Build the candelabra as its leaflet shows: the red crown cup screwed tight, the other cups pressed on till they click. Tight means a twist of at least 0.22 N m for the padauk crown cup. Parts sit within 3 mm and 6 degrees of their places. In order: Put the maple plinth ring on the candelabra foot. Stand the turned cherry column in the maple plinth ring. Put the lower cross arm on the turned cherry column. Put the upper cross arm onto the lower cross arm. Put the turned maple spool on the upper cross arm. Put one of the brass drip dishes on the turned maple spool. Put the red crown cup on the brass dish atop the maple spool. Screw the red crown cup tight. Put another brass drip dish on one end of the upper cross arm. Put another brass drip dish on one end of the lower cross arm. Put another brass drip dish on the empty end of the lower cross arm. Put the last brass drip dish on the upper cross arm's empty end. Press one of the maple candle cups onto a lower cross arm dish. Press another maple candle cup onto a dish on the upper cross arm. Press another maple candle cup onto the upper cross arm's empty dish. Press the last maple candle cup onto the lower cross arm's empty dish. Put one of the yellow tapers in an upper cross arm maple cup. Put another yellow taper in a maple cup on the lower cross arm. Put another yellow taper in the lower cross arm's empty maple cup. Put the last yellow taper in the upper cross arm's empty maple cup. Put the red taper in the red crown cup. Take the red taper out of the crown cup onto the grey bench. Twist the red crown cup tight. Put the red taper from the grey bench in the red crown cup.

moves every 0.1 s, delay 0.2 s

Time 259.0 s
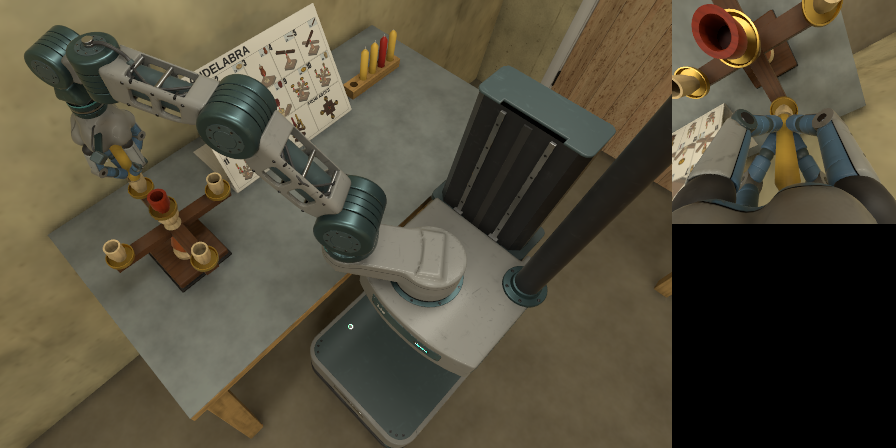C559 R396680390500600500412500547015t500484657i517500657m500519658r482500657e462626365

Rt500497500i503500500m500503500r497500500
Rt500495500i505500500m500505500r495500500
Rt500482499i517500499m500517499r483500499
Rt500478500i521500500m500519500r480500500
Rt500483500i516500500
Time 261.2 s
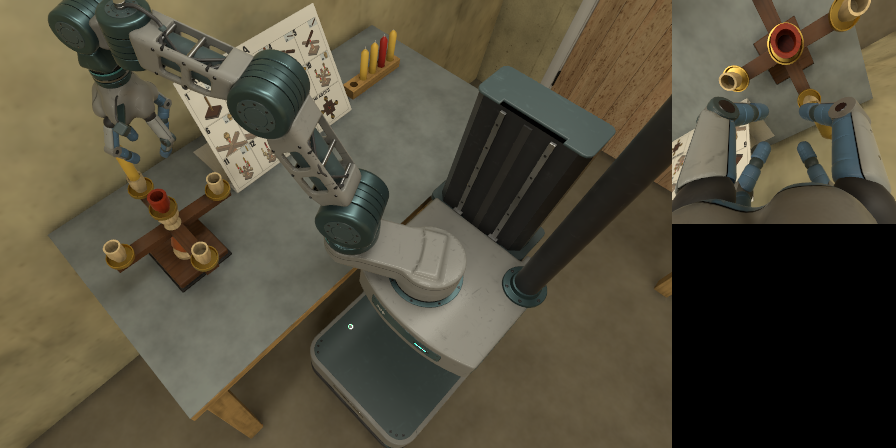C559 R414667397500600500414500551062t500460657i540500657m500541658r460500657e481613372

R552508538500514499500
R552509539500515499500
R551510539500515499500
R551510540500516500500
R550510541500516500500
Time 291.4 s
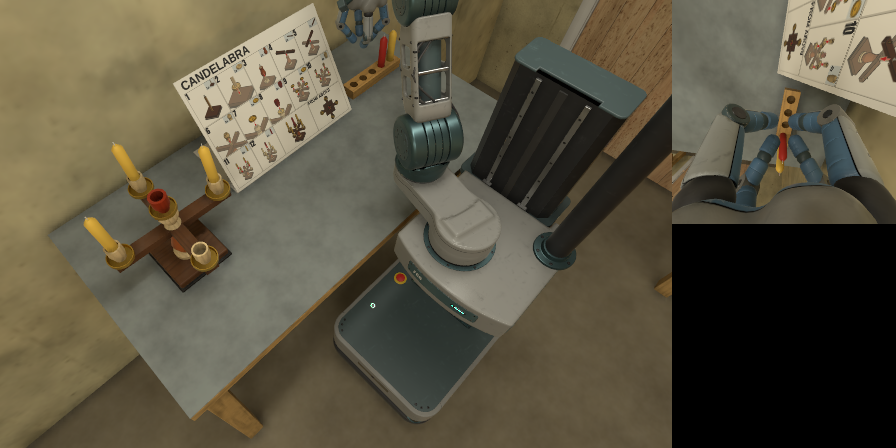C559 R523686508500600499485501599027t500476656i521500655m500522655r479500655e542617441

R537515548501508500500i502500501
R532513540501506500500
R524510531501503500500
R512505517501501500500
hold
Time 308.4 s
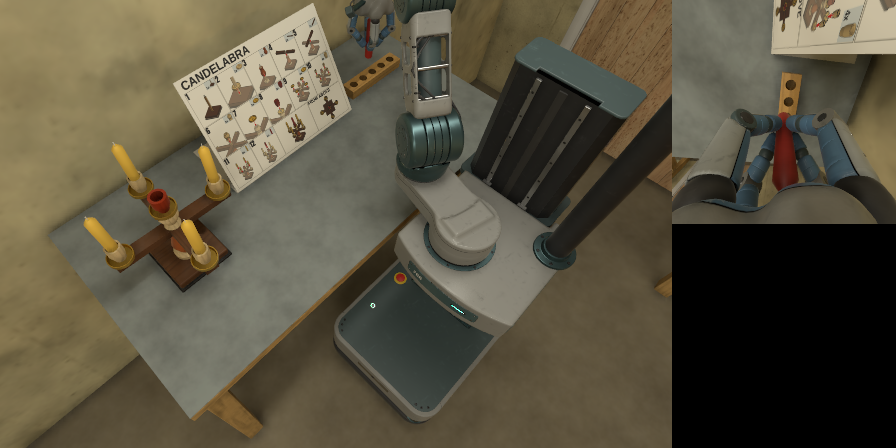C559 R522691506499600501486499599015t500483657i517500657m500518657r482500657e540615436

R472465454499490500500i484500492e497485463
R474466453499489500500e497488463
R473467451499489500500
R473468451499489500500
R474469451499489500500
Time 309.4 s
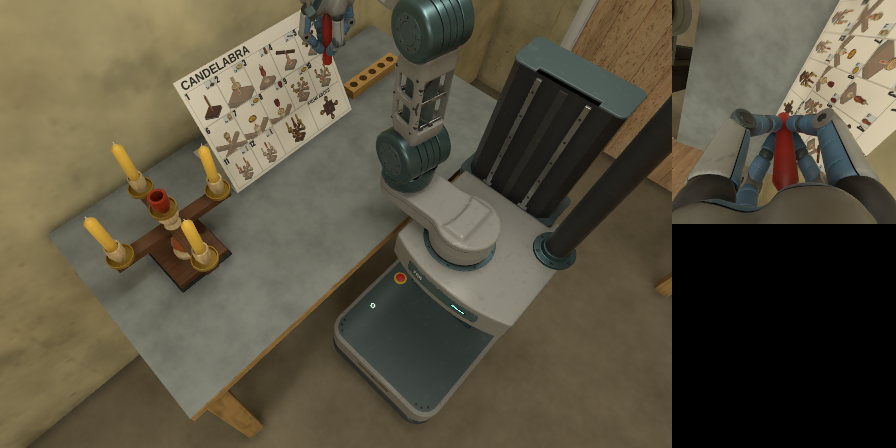C559 R494656455500600501449499586015t500484657i517500657m500518657r482500657e538605398

R472476447499487500500
R470478448499487500500
R468481448499487500500
R466483448499487500500
R464486448499487500500
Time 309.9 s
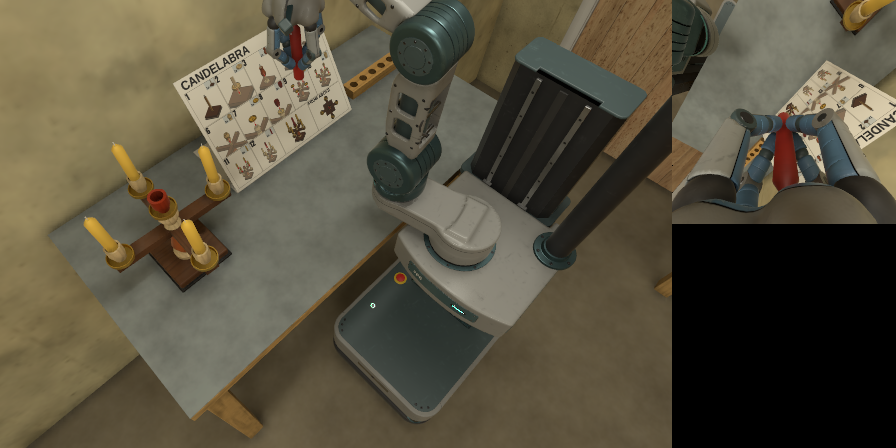C559 R479644427500600501430499571015t500484657i517500657m500518657r482500657e535605389

R462490449500487500500
R460494450500487500500
R458498452499487500500
R456503454499488500500
R454508457499488501500
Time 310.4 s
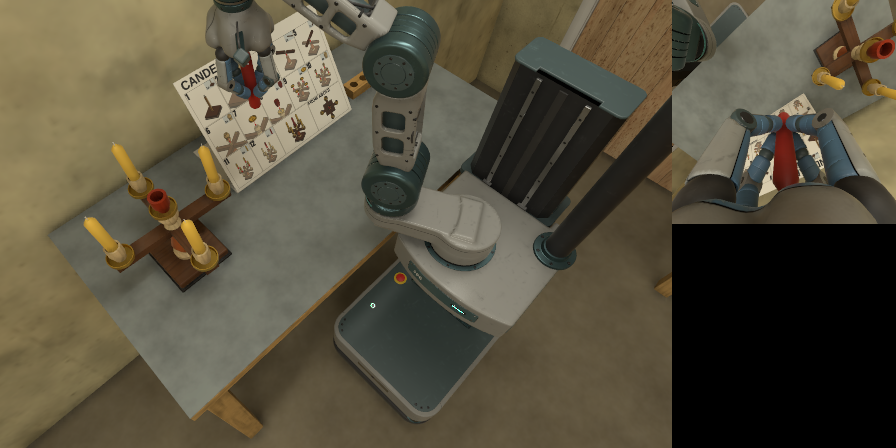C559 R459639400500600500415500553015t500484657i517500657m500518657r482500657e521606383

R452512460500488501500
R452517463500489501500
R451522466499490501500
R452526469499490501500
R454529473500491501500
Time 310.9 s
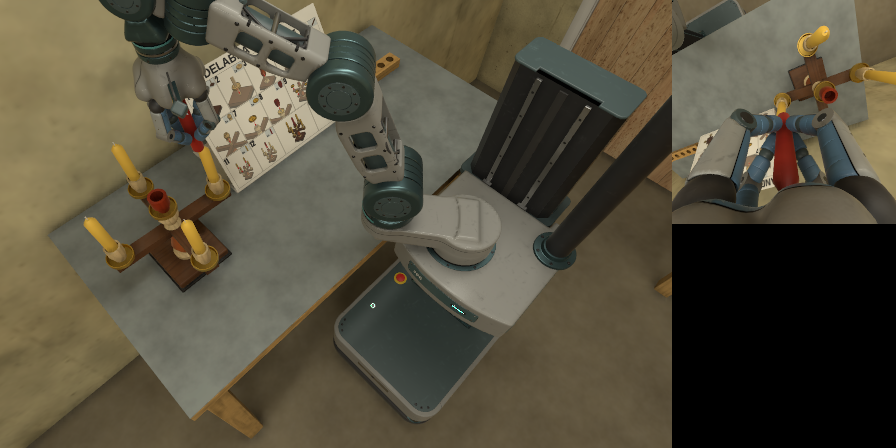C559 R434647379500600500406500534015t500484657i517500657m500518657r482500657e499613375

R462529480500493501500
R473525487500495501500
R486514496
R495504500
Rt500507497i489500495m499486493r512500495
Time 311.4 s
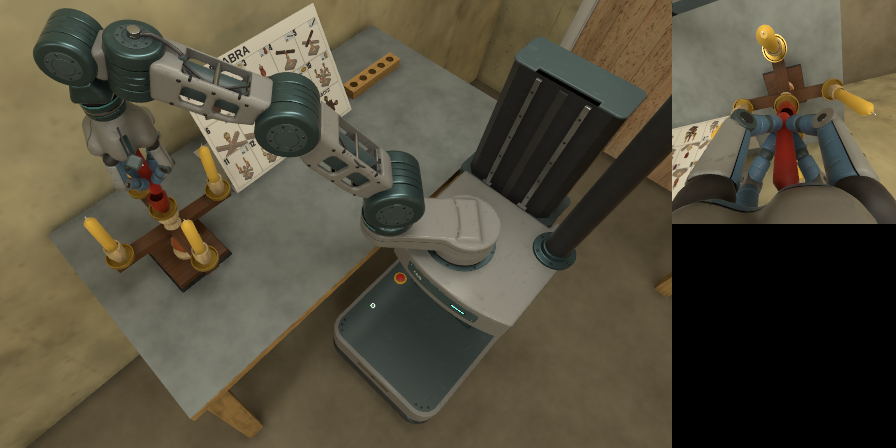C559 R417660369501600500403501523015t500484657i517500657m500518657r482500657e483624370

Rm499486493
R500501500m499486493
R500505500m499486493
R500508500
R500510500
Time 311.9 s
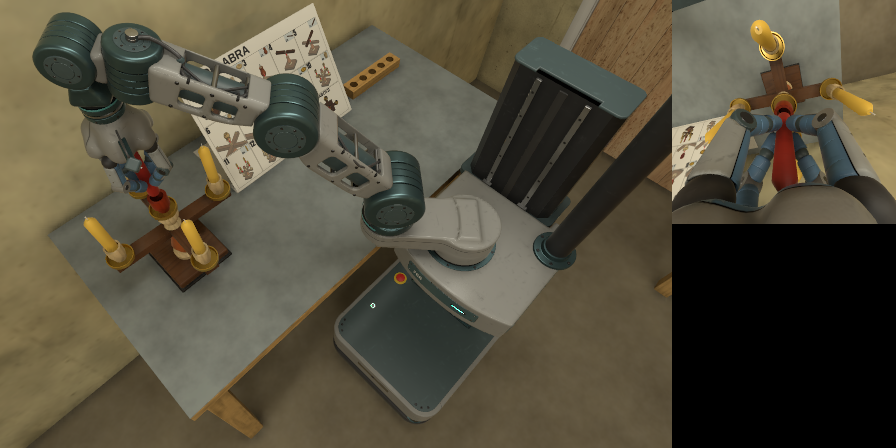C559 R417661369500600500403500523016t500483657i517500657m500518658r482500657e484623370

R500510500e504497504
R500506500m499486493r512501494e502499504
Rt500508496i488501494m499485492r513501493e500500502
Rt500509496i487501494m499484492r514501493
Rm499484492
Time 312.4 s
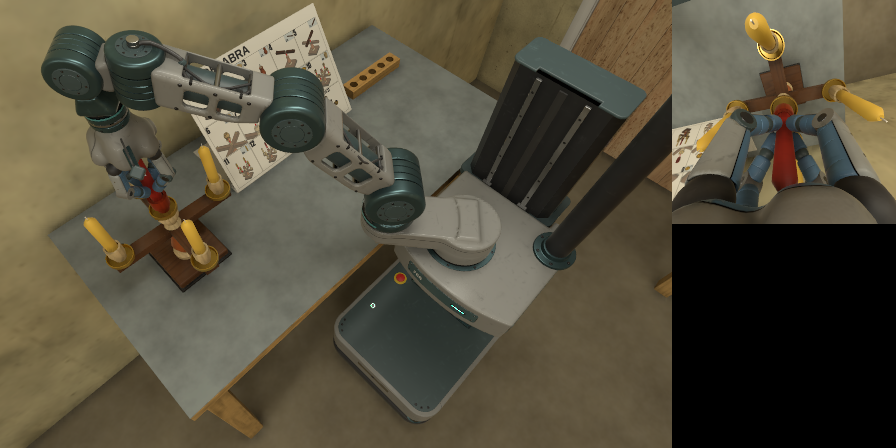C559 R417664369500600500403500523016t500483657i517500657m500518658r482500657e486622371

R500500500i487501493m499484492
R500504500m499484492
R500509500i487501493m499484492r514501493
R500511500m499484492r514501493
R500510500t500507497i490500495m499488494r511500495
Rt500502499i497500498m500496498r504500498
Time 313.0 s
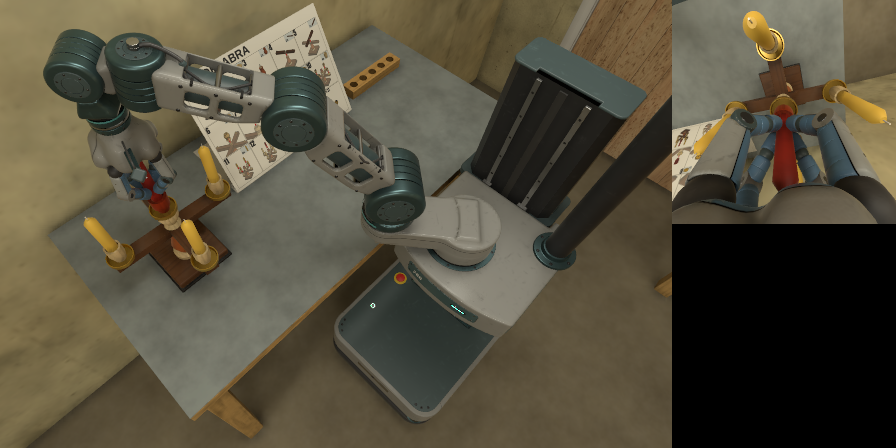C559 R417667369500600500403500523016t500483657i517500657m500518658r482500657e487621371

R500502500t500499500i501500500m500501500r499500500
Rt500497500i503500500m500503500r497500500
Rt500495500i505500500m500505500r495500500
Rt500482500i518500500m500517500r483500500
Rt500479500i521500501m500520500r480500500
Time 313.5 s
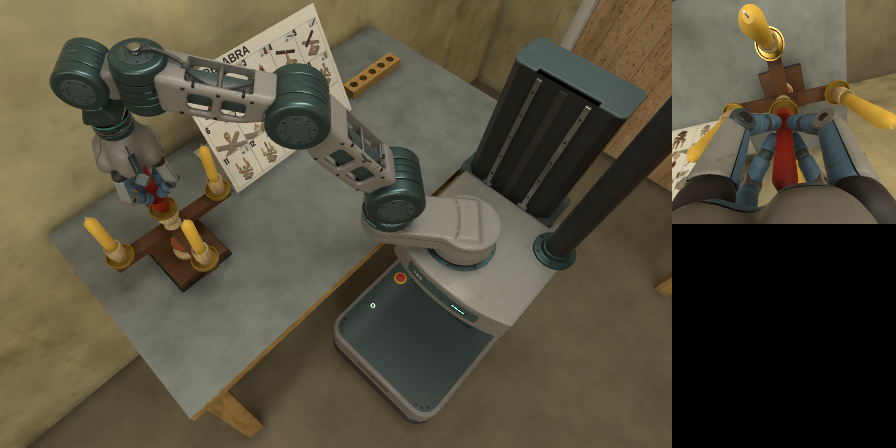C559 R417669369500600500403500523020t500481657i519500657m500521658r480500657e487621372

Rm500515500
Rt500493500i508500500r492500500
hold
hold
hold
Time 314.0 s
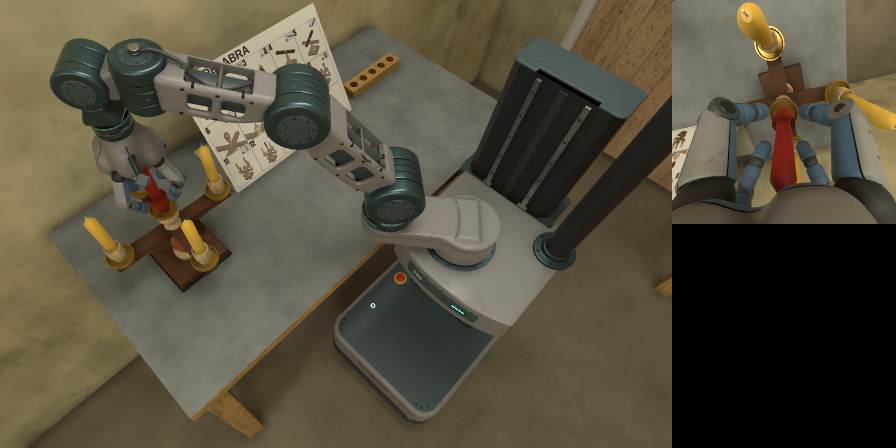C559 R417669369500600500403500523061t500460658i540500657m500540658r460500658e487621372

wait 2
R501498500
R507490504
R513482508
R517476511
R518475511
R518475510
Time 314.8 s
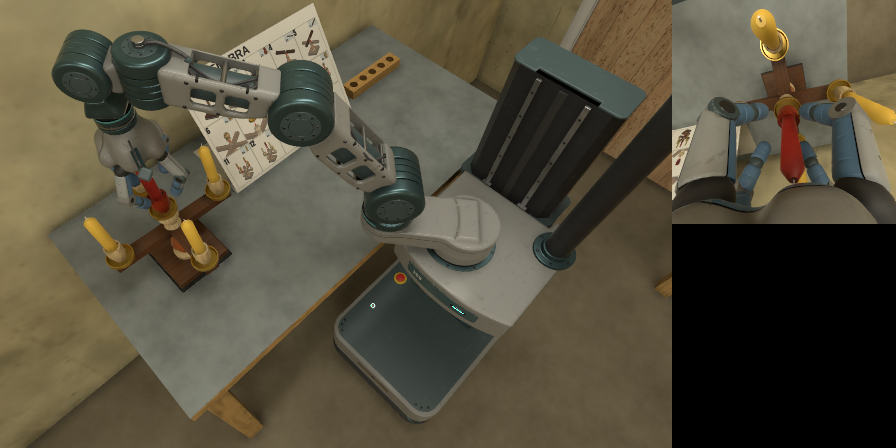C559 R421664371500600500403500523061t500460658i540500657m500540658r460500658e491618373

R520476510
R528478507
R538481502
R549485489
R555490476e555482496
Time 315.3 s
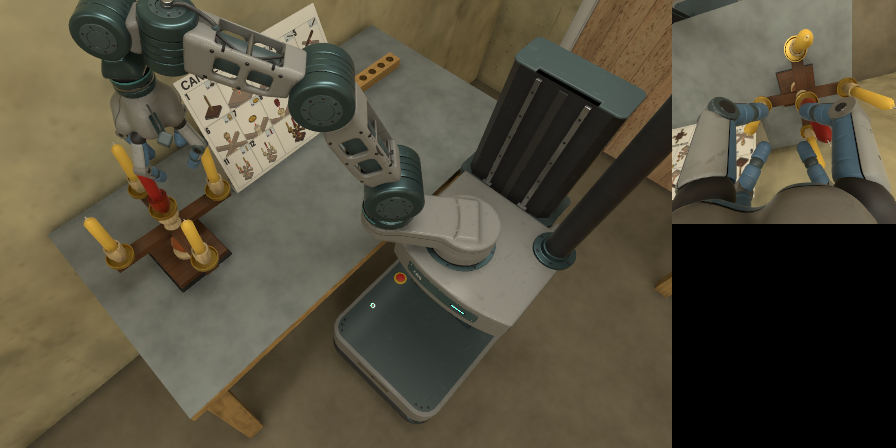C559 R433652376499600500403499523061t500460658i540500657m500540658r460500658e503611375

R554496464e553488494
R550501458
R546507453
R543510453
R536510460
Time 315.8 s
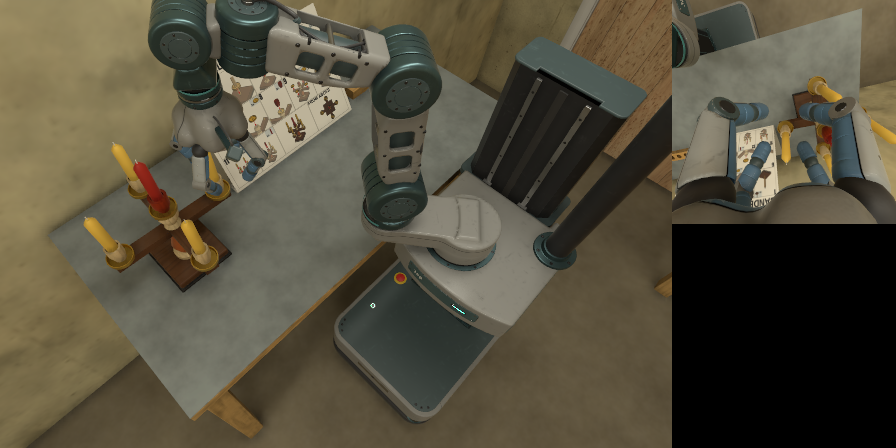C559 R460649360499600500403499523061t500460658i540500657m500540658r460500658e531605372

R527508469
R514505482
hold
R500500499
hold
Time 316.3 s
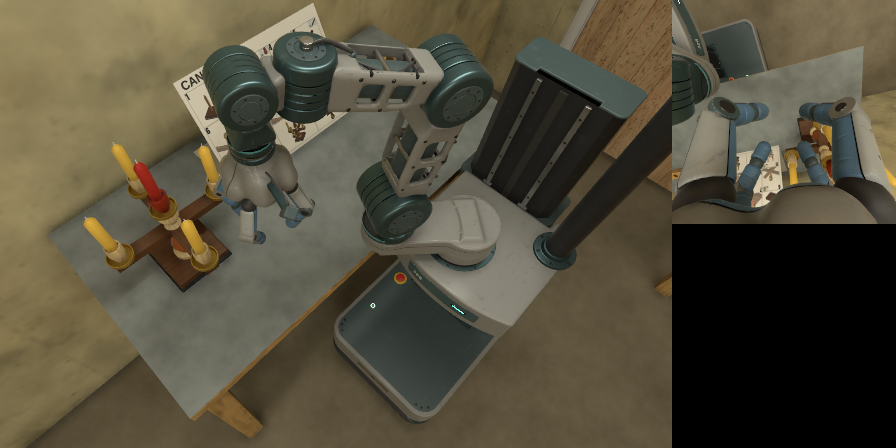C559 R475653344499600500403499523061t500460658i540500657m500540658r460500658e540606370

hold
hold
hold
R500500499
hold
hold
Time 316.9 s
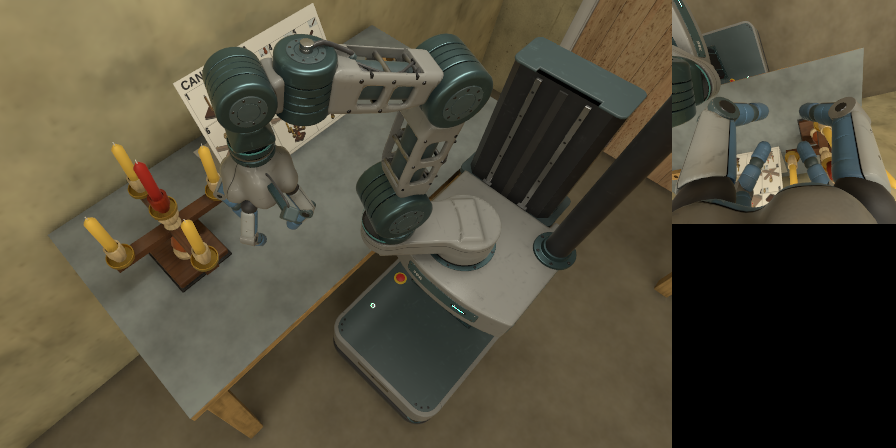C559 R474653344500600500403500523061t500460658i540500657m500540658r460500658e540606370

hold
R492497508
R484495518
R477494526
R474493530
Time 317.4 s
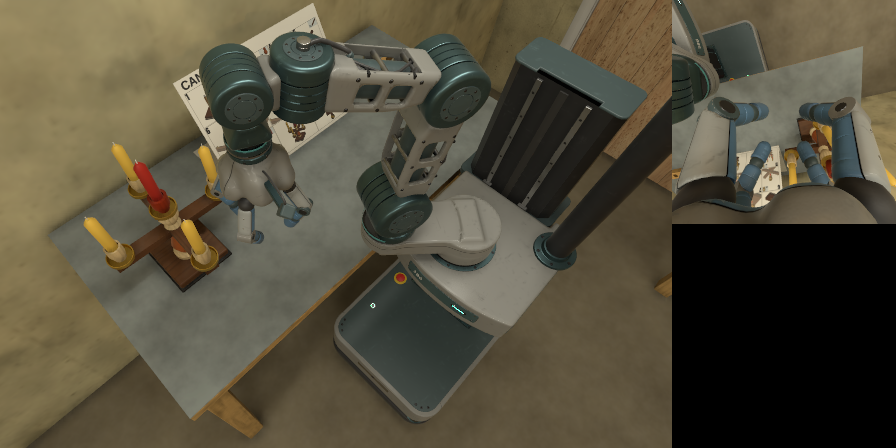C559 R471652347500600500403500523061t500460658i540500657m500540658r460500658e537606370

R470493533
R466493535
R463495536
R461498534
R458502530
